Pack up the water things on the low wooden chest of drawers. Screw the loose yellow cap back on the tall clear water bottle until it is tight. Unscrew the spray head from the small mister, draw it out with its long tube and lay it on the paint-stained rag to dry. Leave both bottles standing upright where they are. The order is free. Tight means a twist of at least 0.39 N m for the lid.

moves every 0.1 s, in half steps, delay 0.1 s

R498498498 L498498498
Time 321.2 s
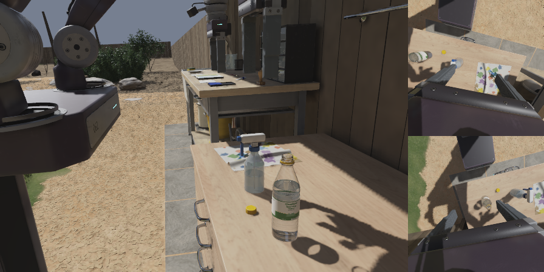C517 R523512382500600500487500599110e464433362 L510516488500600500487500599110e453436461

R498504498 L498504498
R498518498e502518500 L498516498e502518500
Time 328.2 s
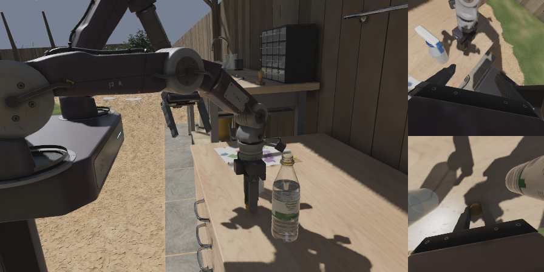C517 R527604427500600500514500401030e483501392 L488560455528580448417493444110e443452468

R491386489 L553522438486486481500
R491384489 L568528424483482478500
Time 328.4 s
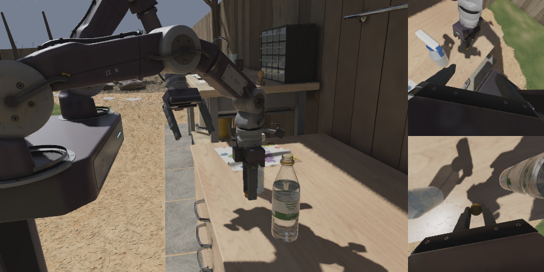C517 R526593426501600501514501401030e481491391 L492562450534577446419495442110e448454468

R489384491 L575528419481480476500
R487386489 L573526417479480474500
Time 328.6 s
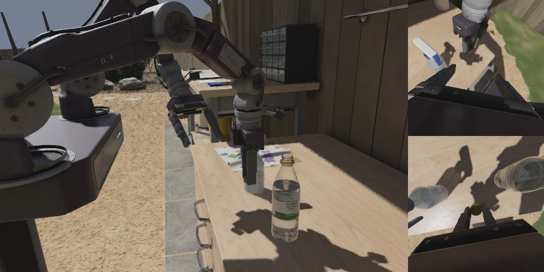C517 R525581425501600501514501401030e479482389 L500565442543570444422497437110e455459468

R492388483 L571526417479480474500
R503394473 L569528418479482474500
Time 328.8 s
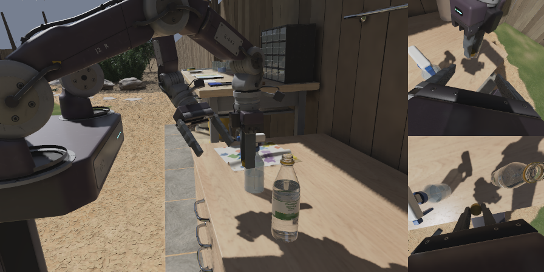C517 R524566423501600501514500401030e476476387 L510569431555559441428499431110e464466466

R527414451 L569532420481484474500
R548440430 L568536424481486478500
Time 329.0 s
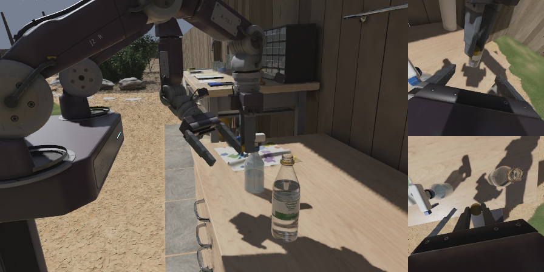C517 R526556419500600500514500401030e476472383 L518573422563550441432500427110e473475462

R565470418 L566546430486490485500
R569490418 L563554436493494491500
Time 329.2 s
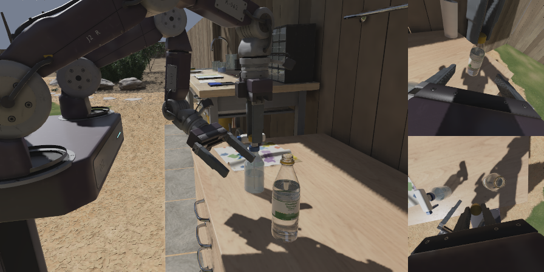C517 R533553411500600501514501401030e479473379 L525578415568543440434499425110e479484456

R558500429 L553550450497496494500
R542500447 L538540463
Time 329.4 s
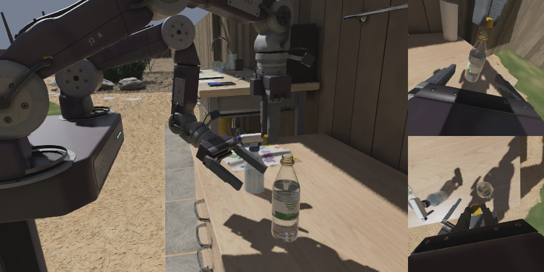C517 R539553405499600501514501401030e483476376 L530582410569542441435500424110e483492450

R523498471 L520522480
R507498491
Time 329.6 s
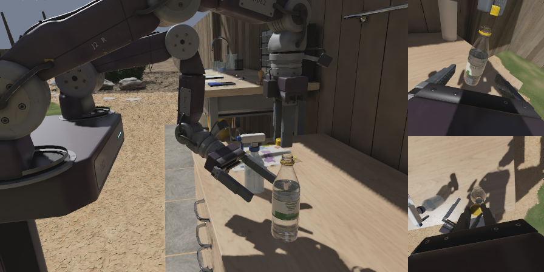C517 R543553400499600501514501401030e485478374 L533586407569541441435500424110e484495447

hold
hold
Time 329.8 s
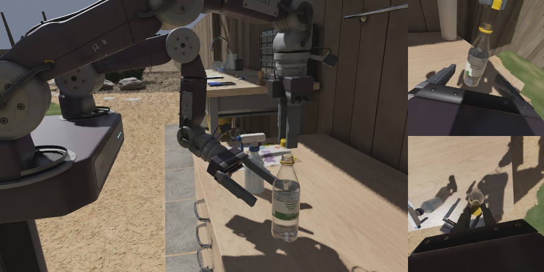C517 R543553399500600500514500401030e485478374 L534587407570541441435500424110e484495447

hold
hold
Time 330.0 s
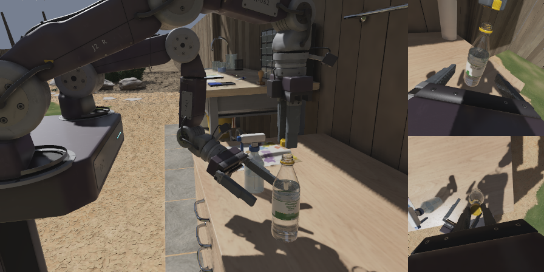C517 R543553400500600500514500401030e485478374 L534587407570541441435500424110e484495447

hold
R496500500 L500498502
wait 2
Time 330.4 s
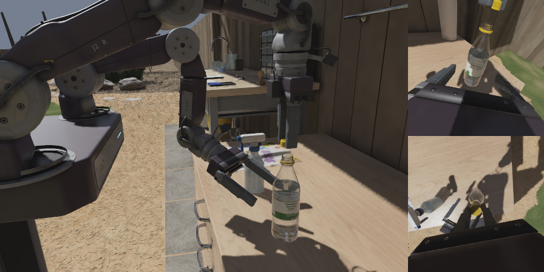C517 R543553400500600500514500401030e485478374 L534587407570541441435500424110e484495447

hold
L511506489500500500497
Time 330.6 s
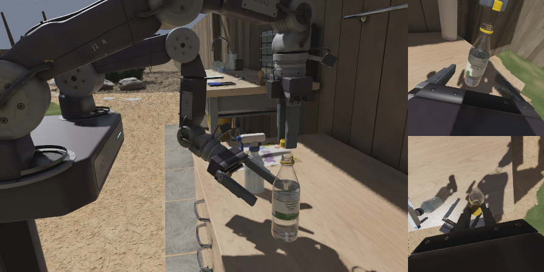C517 R543553400500600500514500401030e485478374 L534587407570541441436500424110e484495447

L524514477500500500493
L538524465
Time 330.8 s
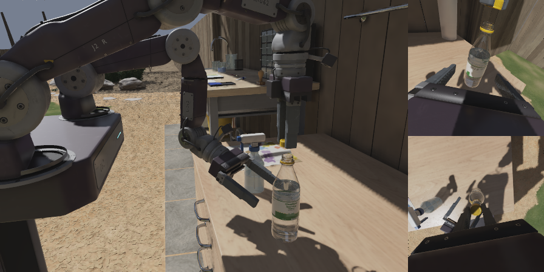C517 R543553400500600500514500401030e485478374 L537588405570541441435500424103e484497445

L546528459500500500497
L542524463
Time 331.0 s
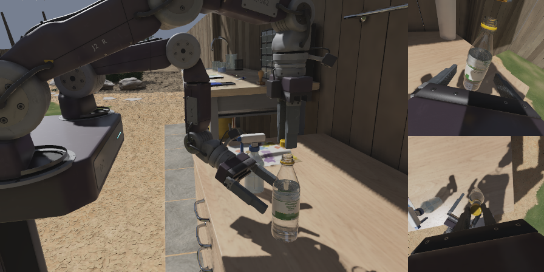C517 R543553400500600500514500401030e485478374 L542591400569541441435500424100e485501441

L533516472
L520508486
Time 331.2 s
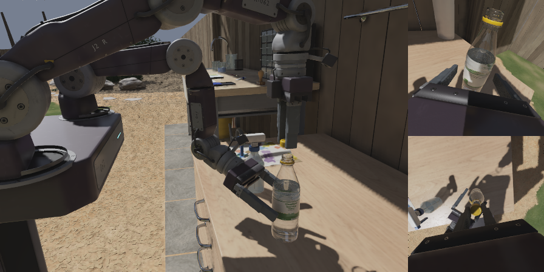C517 R543553400500600500514500401030e485478374 L546594397569541441435500424100e485503438

L509502493
L502500498
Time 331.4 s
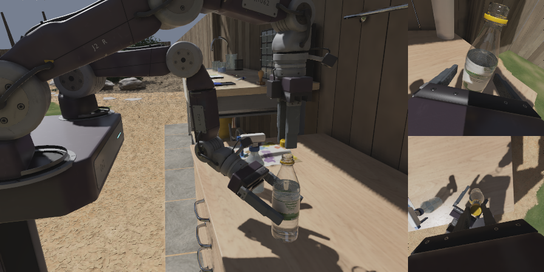C517 R543553400500600500514500401030e485478374 L547594396570541441435500424100e486504438

hold
R498498500
L498498500500500500460
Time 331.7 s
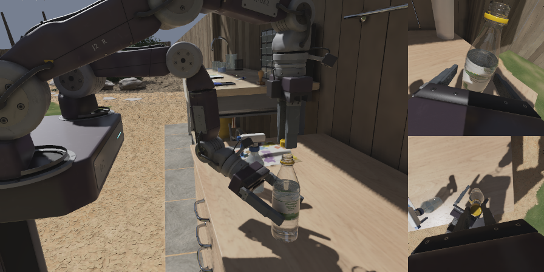C517 R543553400500600500514500401030e485478374 L547594396570541441435500424100e486504437

L498498500500500500460
L498498500500500500460
hold
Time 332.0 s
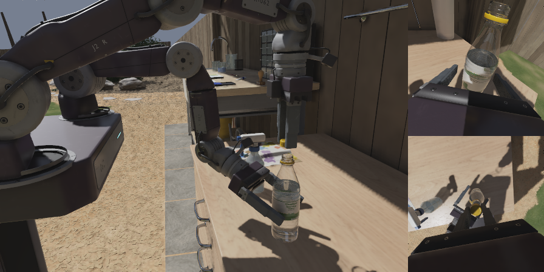C517 R543553400500600500514500401030e485478374 L547594396570541441435500424085e486504437

L498498500500500500460
L500498500500500500490
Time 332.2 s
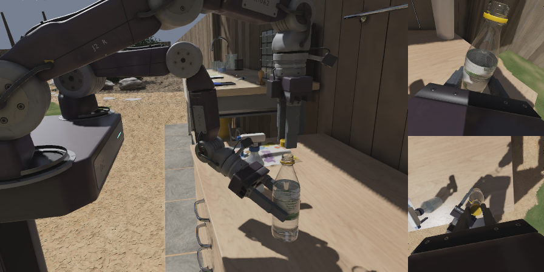C517 R543553400500600500514500401030e485478374 L547594396570541441435500424062e486504437

L500498500500500500490
L498498500500500500490
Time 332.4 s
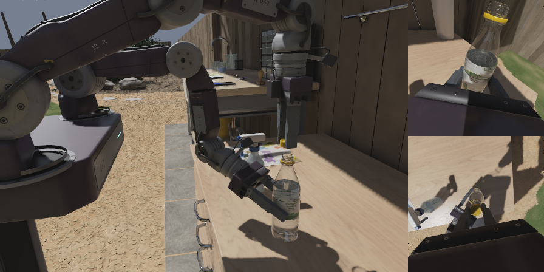C517 R543553400500600500514500401030e485478374 L547594396570541441435500424060e486504437

L498498500500500500490
L498498500500500500490
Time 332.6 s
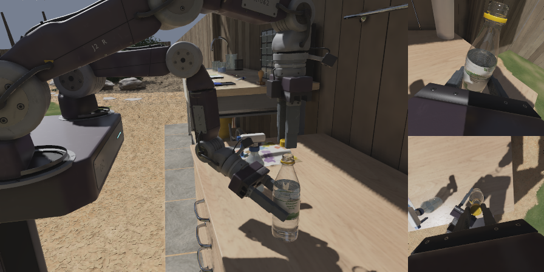C517 R543553400500600500514500401030e485478374 L547594396570541441435500424059e486504437

L498498500500500500490
hold
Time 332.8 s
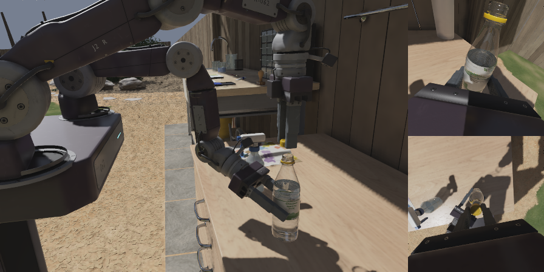C517 R543553400500600500514500401030e485478374 L547594396570541441435500424059e486504437

hold
hold
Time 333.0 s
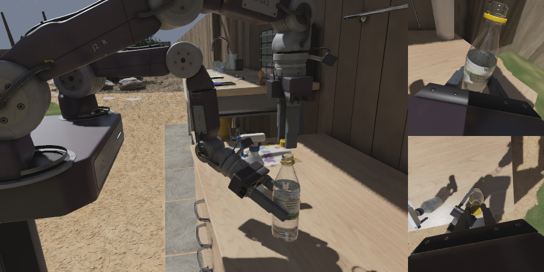C517 R543553400500600500514500401030e485478374 L547594396570541441435500424059e486504437

hold
R500510498
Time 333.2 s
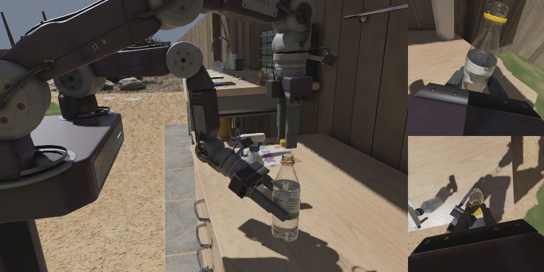C517 R543553400500600500514500401030e485478374 L547594396570541441435500424059e486504437

R502522496
R502524496
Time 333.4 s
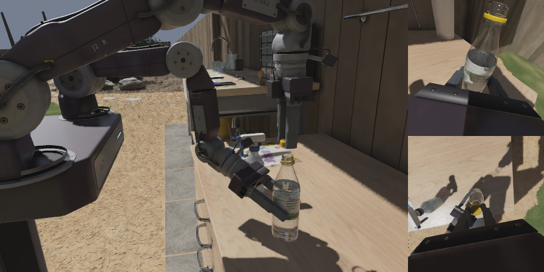C517 R543555399499600500514500401030e485479374 L547594396570541441435500424059e486504437

R500520498
R498516500
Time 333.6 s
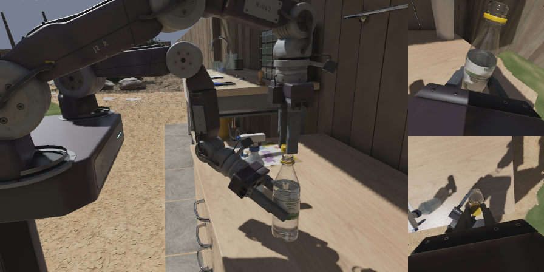C517 R544558399499600500514500401030e486480374 L547594396570541441435500424059e486504437

R496514500
R496514498
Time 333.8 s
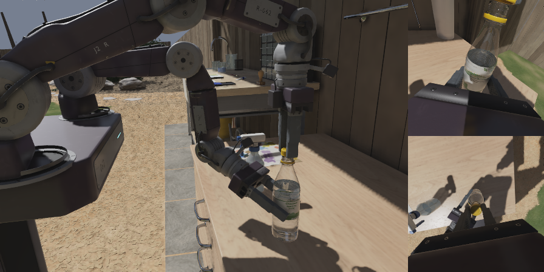C517 R544559399500600500514500401030e486480374 L547594396570541441435500424059e486504437

R498514498500502498500
R498508498500518500500
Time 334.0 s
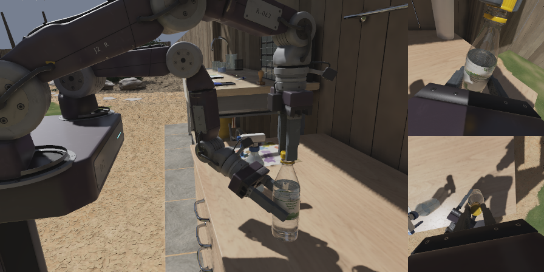C517 R543560399500600500514500401030e486480374 L547594396570541441435500424059e486504437

R498508500500542500500
R498508500500572500500
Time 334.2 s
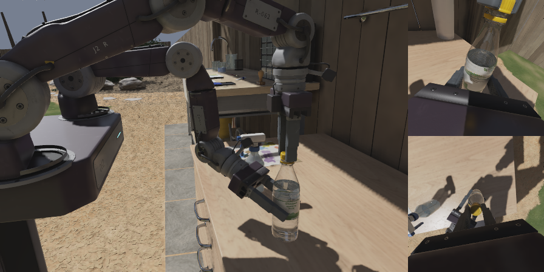C517 R543561399500600500505500400030e486480375 L547594396570541441435500424059e486504437

R498508500500598500500
R498508498500610500500
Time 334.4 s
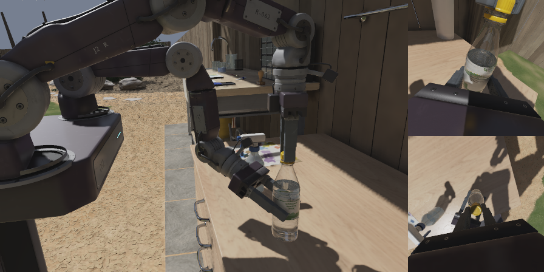C517 R543561399500600500466500406030e486480375 L547594396570541441435500424059e486504437

R498508500500612500500
R498508500500612500500
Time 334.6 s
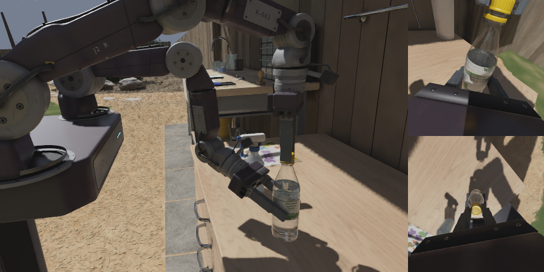C517 R543561399500600500439500421030e486480375 L547594396570541441435500424059e486504437

R500508498500612500500
R500508498500612500500
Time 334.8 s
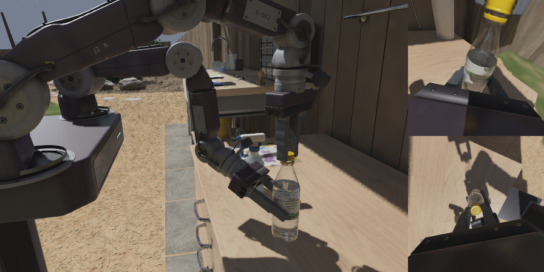C517 R543561399500600500413500451030e486481375 L547594396570541441435500424059e486504437

R500508500500612500500
R500508500500612500500
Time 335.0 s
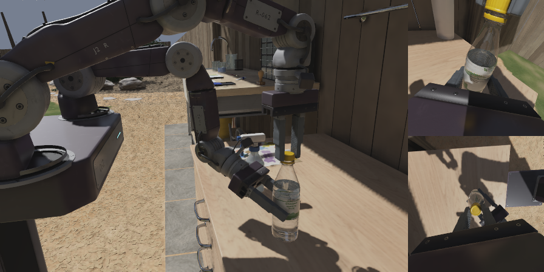C517 R544561399500600500401500490030e486481375 L547594396570541441435500424059e486504437

R498508498500612500500
R498508498500614500500
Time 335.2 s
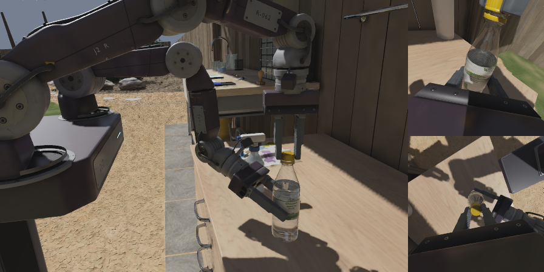C517 R544561399500600500408500540030e486481375 L547594396570541441435500424059e486504437

R498508498500614500500
R498508498500612500500
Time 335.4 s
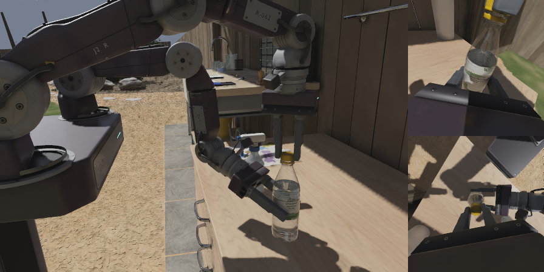C517 R544561399500600500425500566030e486481375 L547594396570541441435500424059e486504437

R498508498500612500500
R498508498500612500500
